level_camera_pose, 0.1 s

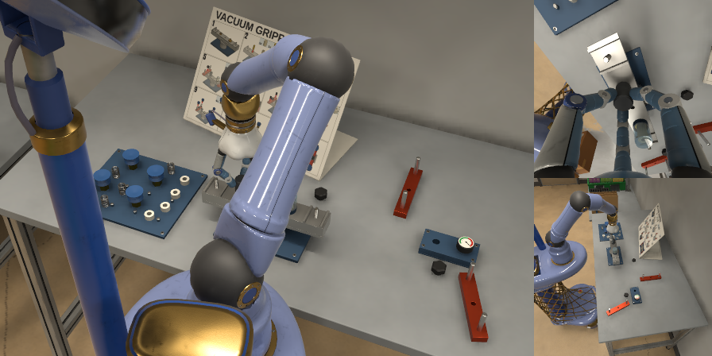R -45 1009 1073, -1 100 -1, 97 1 26, 22, tips 0 -18 146, 17 9 146, -17 10 145. Base. Camera 1145, 1 68 73, 100 -1 0
R489752518499600499597501526022t500500500i500500500m500500500 B500500500

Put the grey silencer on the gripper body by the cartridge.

R489752518499600500599501486008t500514493i481491489m517488489
